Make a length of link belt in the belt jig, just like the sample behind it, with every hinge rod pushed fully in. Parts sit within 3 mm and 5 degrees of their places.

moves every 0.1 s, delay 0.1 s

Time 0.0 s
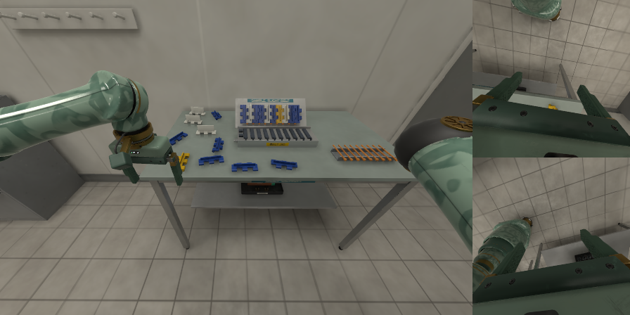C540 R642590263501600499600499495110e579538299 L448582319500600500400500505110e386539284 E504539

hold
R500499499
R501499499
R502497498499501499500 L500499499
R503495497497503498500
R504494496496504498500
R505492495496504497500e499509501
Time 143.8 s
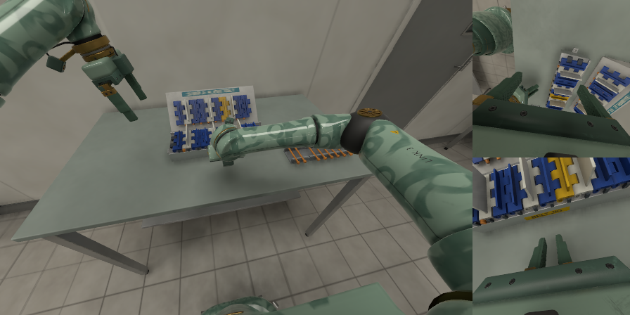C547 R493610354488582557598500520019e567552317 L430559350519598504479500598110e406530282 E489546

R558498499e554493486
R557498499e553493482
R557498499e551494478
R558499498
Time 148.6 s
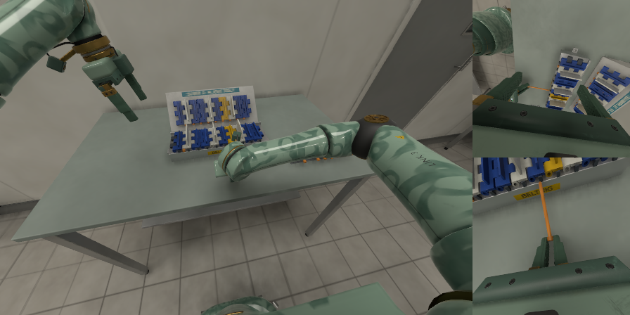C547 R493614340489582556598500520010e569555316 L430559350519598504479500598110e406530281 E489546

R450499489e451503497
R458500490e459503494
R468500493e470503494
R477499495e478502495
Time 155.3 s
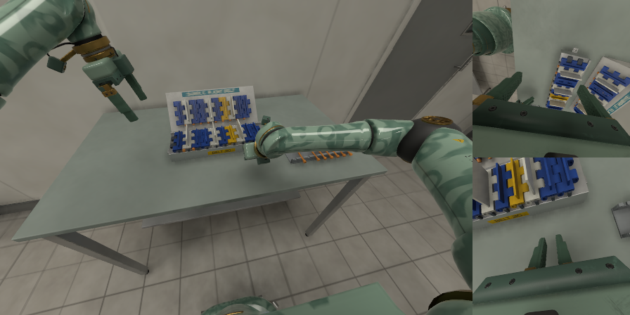C547 R521610355488582556598500521019e594552310 L430559350520598504479500598110e406530282 E489546

R562498500500500499500
R561499499
R561498499
R561497499
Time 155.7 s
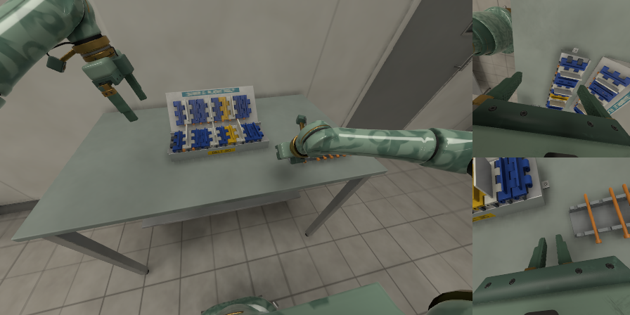C547 R548609355488582556598500521019e616550295 L430559350519598504479500598110e406530282 E489546

R556499499
R542506499
R525512500
R511509500
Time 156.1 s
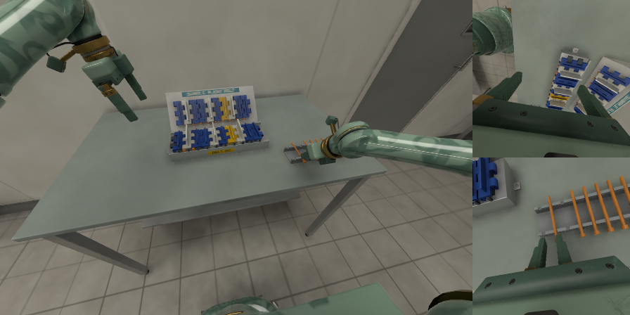C547 R569611355488582556598500521019e628547280 L430559350519598504479500598110e405530282 E489546

hold
R500499499500500499500
hold
hold
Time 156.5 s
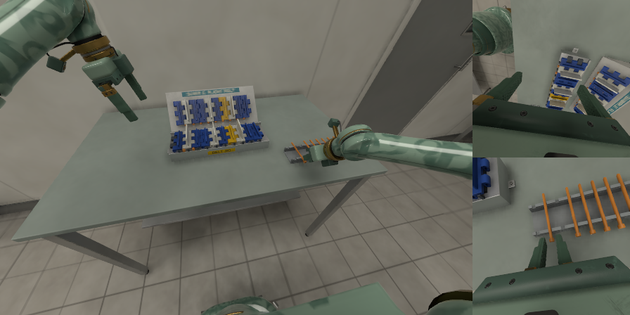C547 R571612355489582556598499521019e629548278 L430559350519598504479500598110e406530282 E489546

R499506500500501501500
R498512500
R498514500e497501505
R499514500499500500500
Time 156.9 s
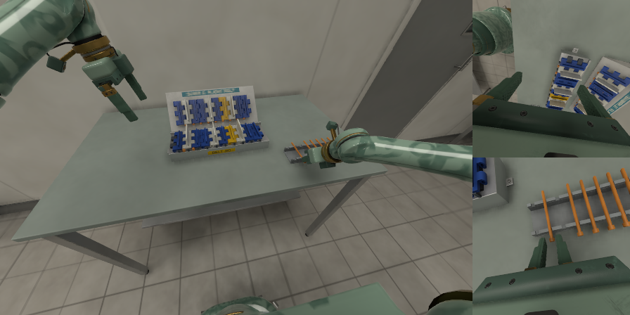C547 R570616355488582556598500521019e628549279 L430559350519598504479500598110e406530282 E489546

R500512500
R500511499
R500506499
hold
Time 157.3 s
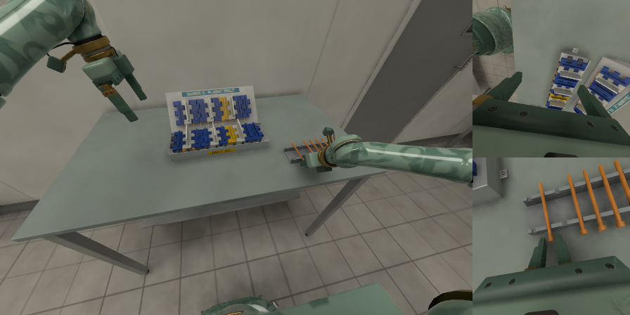C547 R570621356489583555598500520019e627549281 L430559350519598504479500598110e406530282 E489546

hold
R500500500500500500481
hold
hold
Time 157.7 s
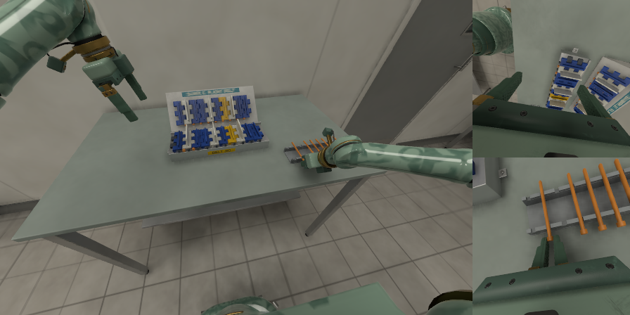C547 R570621356489583555598500520011e627550281 L430559350519598504479500598110e406530282 E489546

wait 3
R500490499
R497481499
R482480496
R466486493
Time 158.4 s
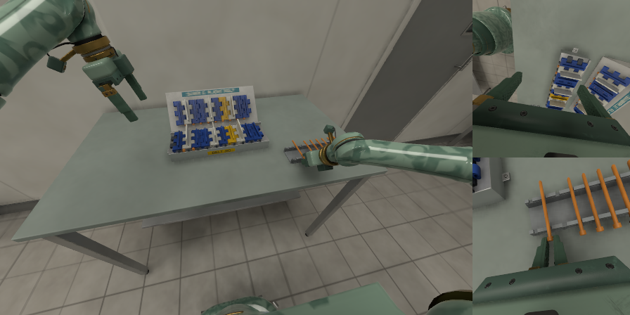C547 R570617355488583555598500520010e628549280 L430559350519598504479500598110e406530282 E489546

R453493492
R447498490
R445501489501500500500e469507534
R443500488501500501500e464507535
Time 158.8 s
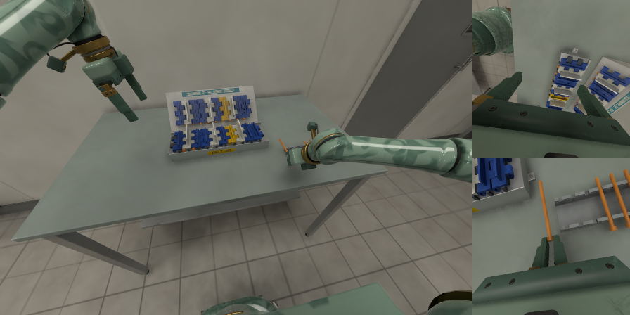C547 R551614352489583555598500520010e620551290 L430559350519598504479500598110e406530282 E489546

R443499489e461508533
R443500489e455508532
R443500489
R443500488
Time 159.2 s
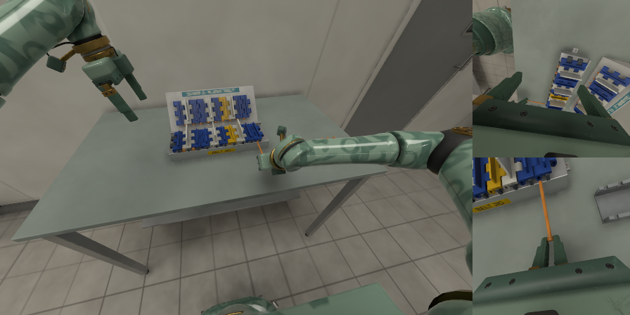C547 R526614347488582556598500520010e602554305 L430559350519598504479500598110e406530281 E489546

R445500489
R444500489
R444500489e444503512
R445499488e445501508
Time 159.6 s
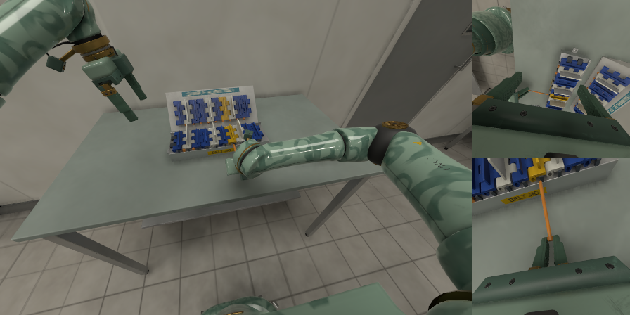C547 R501614342489582556598500520010e579558314 L430559350519598504479500598110e406530282 E489546

R451499489e451502503
R460500491
R469499493
R477499495
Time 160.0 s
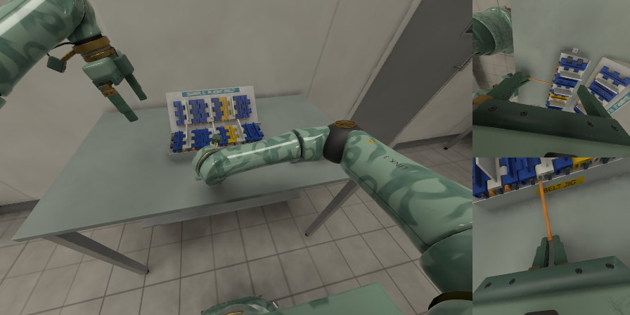C547 R480615338489582556598500520010e557559316 L430559350519598504479500598110e406530282 E489546

R488499497
hold
hold
hold
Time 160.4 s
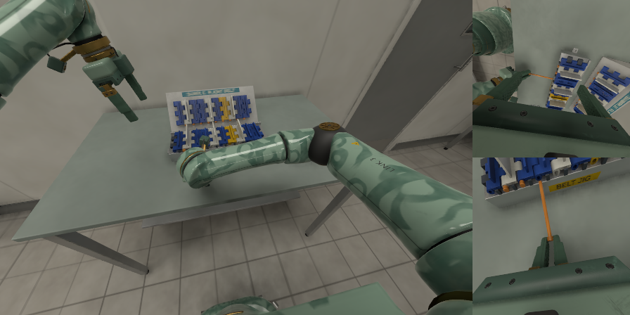C547 R473614336488582556598500520010e551559315 L430559350519598504479500598110e406530282 E489546

R499500503500499500500
R499500506500498500500
R499500508
R499500508
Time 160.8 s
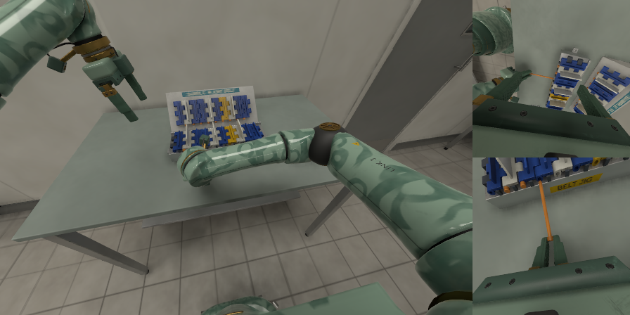C547 R473615338487582556598500522010e551559315 L430559350519598504479500598110e406530282 E489546

R498499508
R498499510
R497499514
R497499516
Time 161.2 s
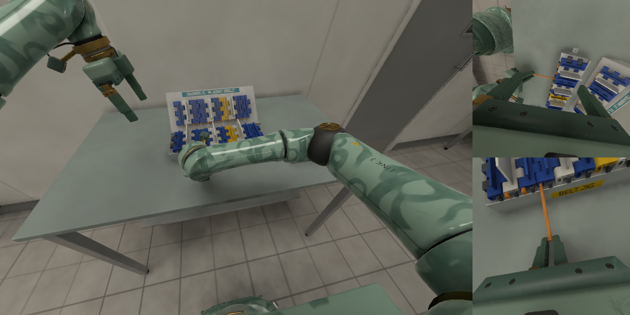C547 R472615342487582556598500522010e551559315 L430559350519598504479500598110e406530282 E489546

R497499516
R497499515
R498499509
hold
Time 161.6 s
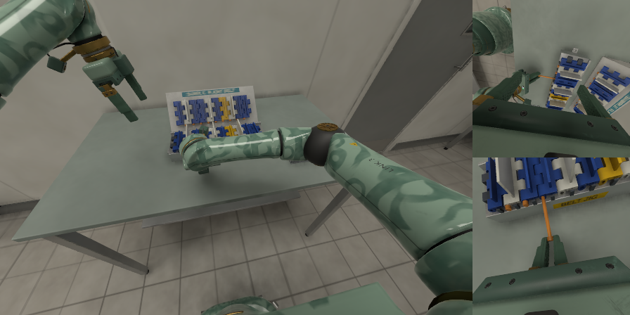C547 R471615349487582556598500522010e549559314 L430559350519598504479500598110e406530282 E489546

hold
hold
hold
R499499506
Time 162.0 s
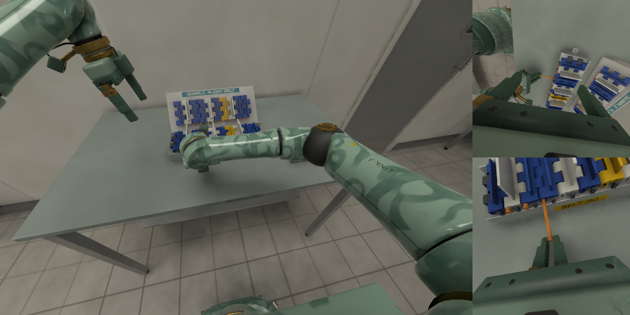C547 R470615350487582556598500522010e549560314 L430559350519598504479500598110e406530282 E489546

R498499512
R497499516
R496499517
R496499518
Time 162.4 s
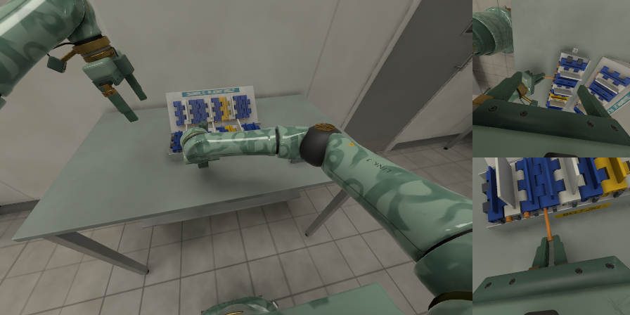C547 R470615355487582556598500522010e547559314 L430559350519598504479500598110e406530282 E489546

R497499518
R497499518
R497499516e492496499
R498499509
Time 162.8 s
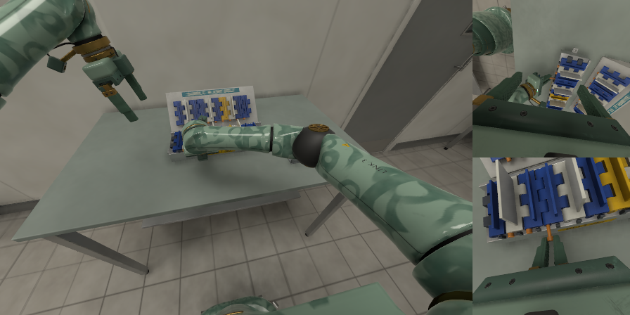C547 R468615364487582555598500522011e544559313 L430559350519598504479500598110e406530282 E489546

R499499503
hold
R501499499501500500500
hold
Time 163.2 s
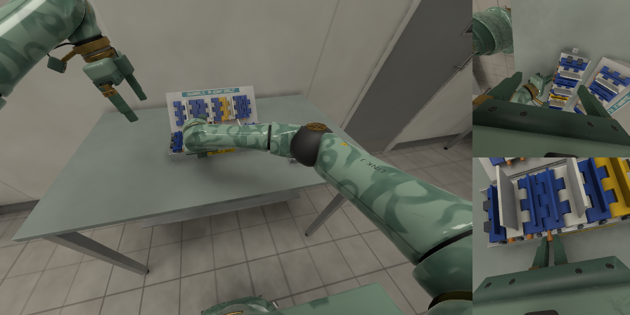C547 R467615365487582556598500522010e542559313 L430559351519598504479500598110e406530282 E489546

hold
R500499500500500500510
R500499500500500500509
hold
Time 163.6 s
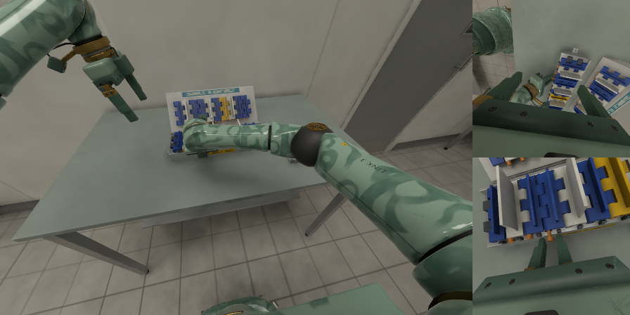C547 R467615365487582556598500522020e543559313 L430559351519598504479500598110e406530282 E489546

hold
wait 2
R501499491
R504498484
R509499490
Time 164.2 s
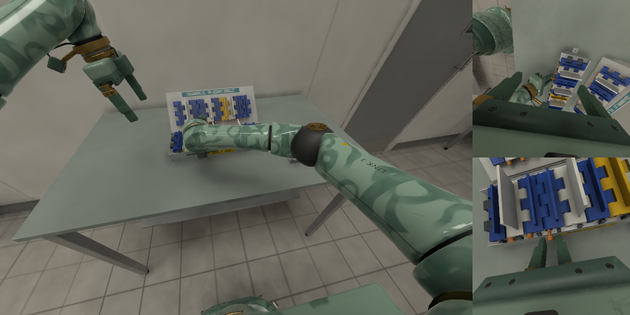C547 R467615365487582556598500522019e543559313 L430559351519598504479500598110e406530282 E489546

R512499499
R508500506
R502500510
R498499511
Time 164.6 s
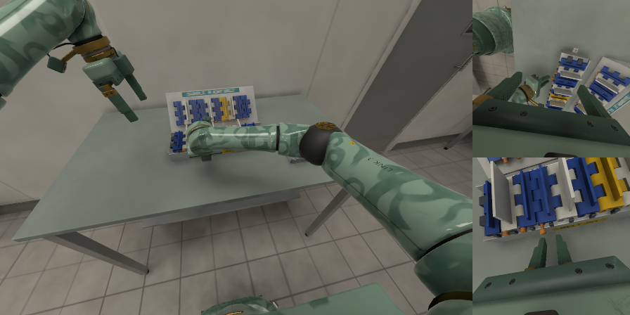C547 R471614363487582556598500522019e547559314 L430559351519598504479500598110e406530282 E489546

R498499510
R499499506
hold
hold
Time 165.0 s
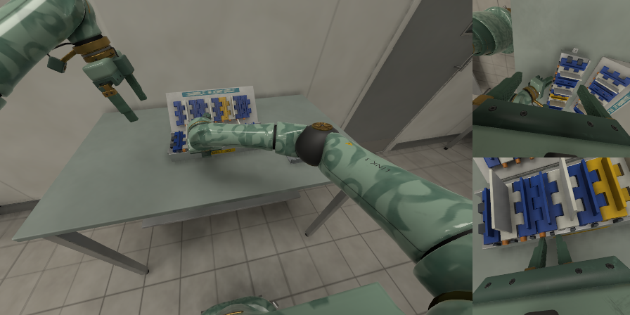C547 R470615367487582556597500522019e545559314 L430559351519598504479500598110e406530282 E489546

hold
R503497490
R507494480
R521493477e528494505
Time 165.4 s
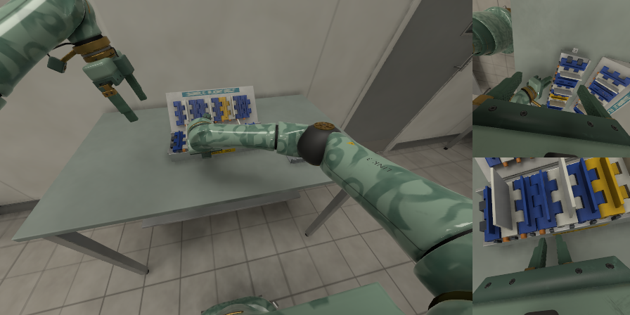C547 R471614364487582556597500522019e547559314 L430559351519598504479500598110e406530281 E489546

R537493480
R550496488
R555498496
R557499499
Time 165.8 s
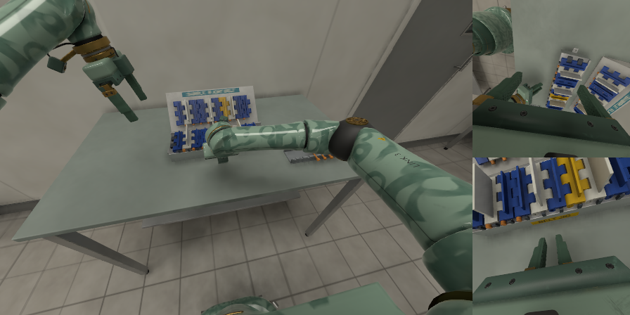C547 R488611357487581556597500522019e563557316 L430559351519598504479500598110e406530282 E489546

R558498500499501499500
R559498500e552493486
R558499499e552492482
R559499499e551493478
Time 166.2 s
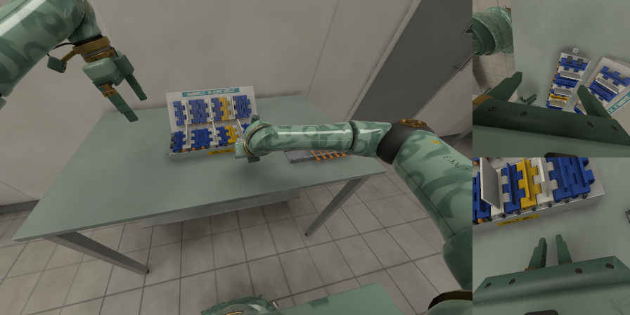C547 R513611358488582556598500522019e587555312 L430559351520598504479500598110e406530282 E489546

R559498500e549493474
R558498500500501500500
R558497500
R558498499
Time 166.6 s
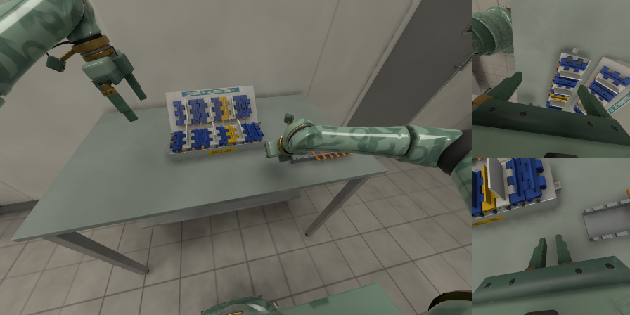C547 R539610358488582556598500521019e609552301 L430559350519598504479500598110e406530281 E489546

R558498500500501499500
R557498500
R557498500
R556498500
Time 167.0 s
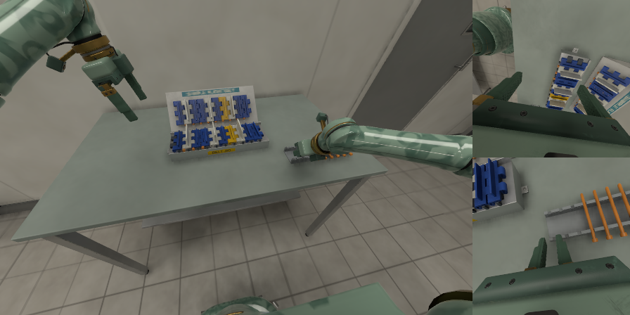C547 R564609358489582556598500520019e624549285 L430559350519598504479500598110e406530281 E489546

R553499500
R538506499
R522512499
R509509500
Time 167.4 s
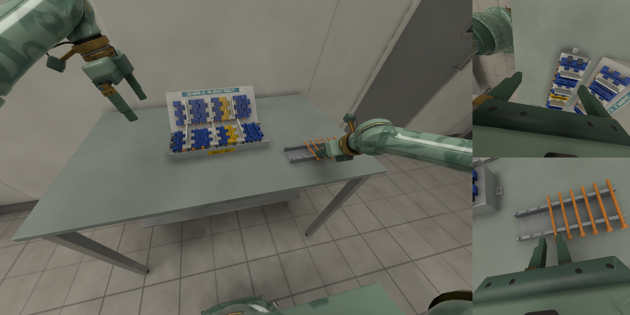C547 R583610358488582556598500520019e632546273 L430559350519598504479500598110e405530282 E489546

hold
hold
hold
hold
R500506500
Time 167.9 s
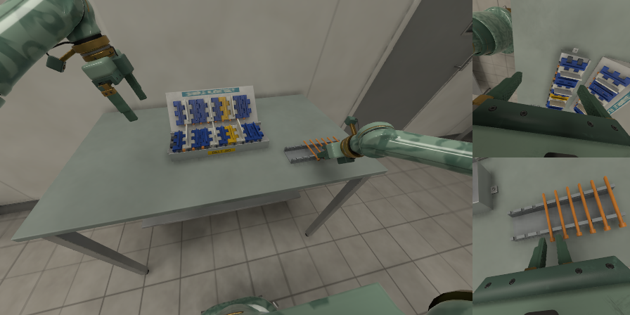C547 R585612358489582556598500520019e632546272 L430559350519598504479500598110e406530282 E489546

R500512501499500500500
R500515501
R499514500
R499512499
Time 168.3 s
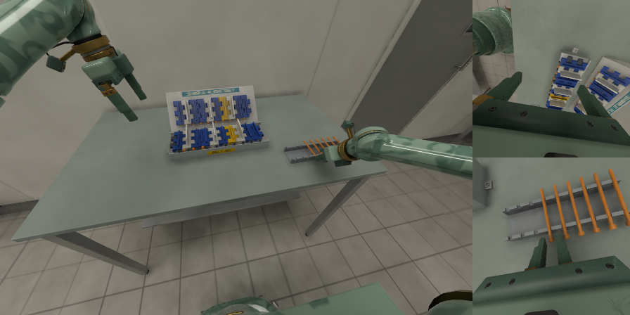C547 R585616359489583555598500520019e632548273 L430559350519598504479500598110e406530281 E489546

R500510499
R501506499
R500502499
hold
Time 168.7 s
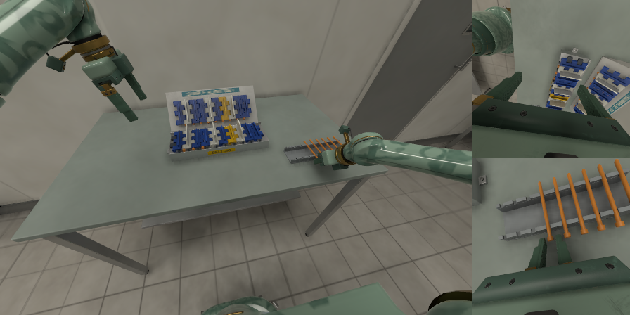C547 R585621359489583555598500520019e631549274 L430559350519598504479500598110e406530281 E489546

hold
R500500500500500500481
hold
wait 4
R500489499
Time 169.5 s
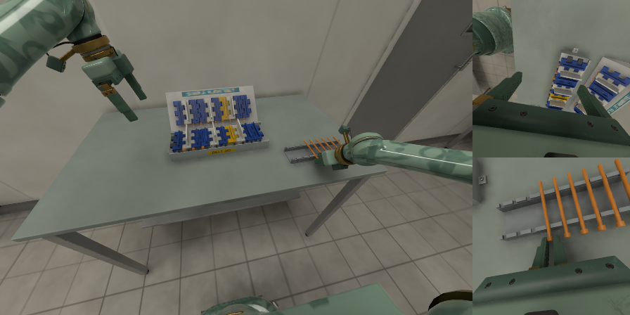C547 R585621359489583555598500520010e631549274 L430559350519598504479500598110e406530282 E489546

R496480499
R480481496e498494505
R462487493
R449493491
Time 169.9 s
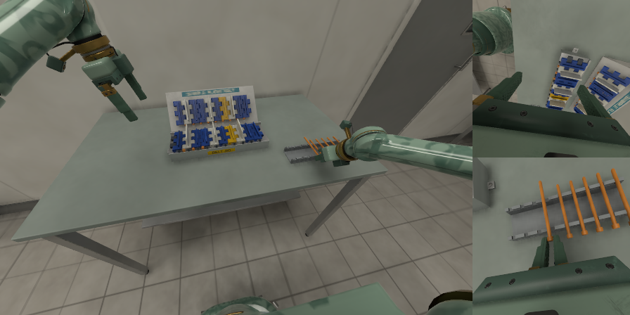C547 R581615358489583555598500520010e631547275 L430559350519598504479500598110e405530282 E489546

R443499489
R442500488500499501500
R441500488e474509533
R441500488e467509536
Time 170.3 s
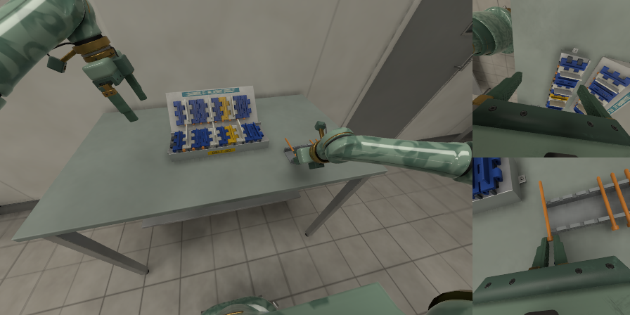C547 R557614353488583555598500521010e623551286 L430559350519598504479500598110e406530282 E489546

R440500489e462510536
R441500488e458510534
R441500488e454510532
R442500488e451509529
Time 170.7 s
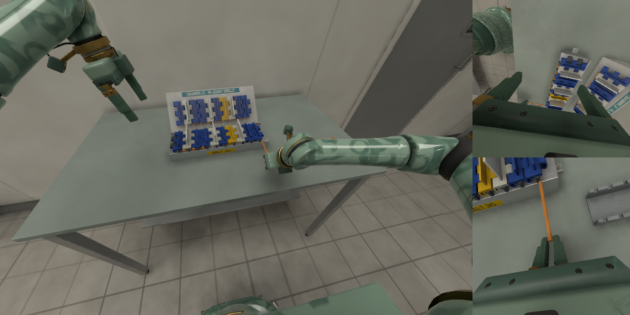C547 R535614349488582555598500521010e607555301 L430559350519598504479500598110e406530282 E489546

R442499488e448508525
R441499488501500501500e445507521
R443499489
R449500490
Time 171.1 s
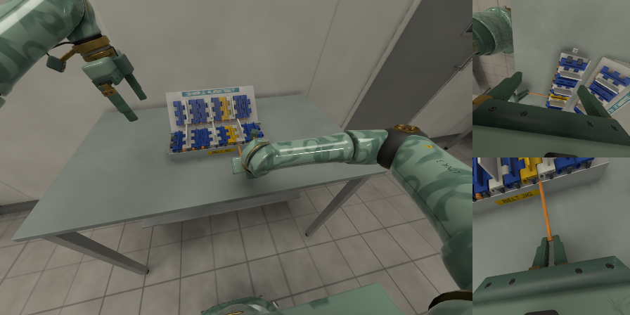C547 R506614343488582556598500521010e584558312 L430559350519598504479500598110e406530281 E489546

R456500490
R466499492
R475499494
R488499497
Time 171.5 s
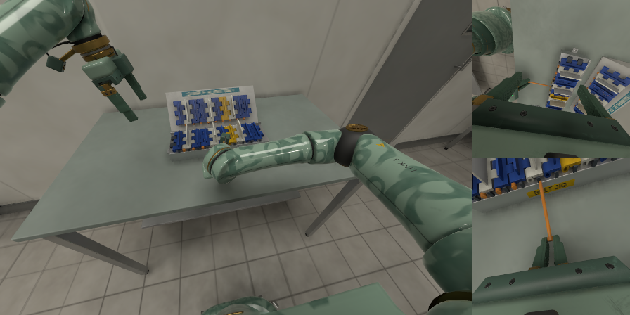C547 R486614339488582556598500521010e564561315 L430559350519598504479500598110e406530282 E489546

hold
hold
R500500499
hold
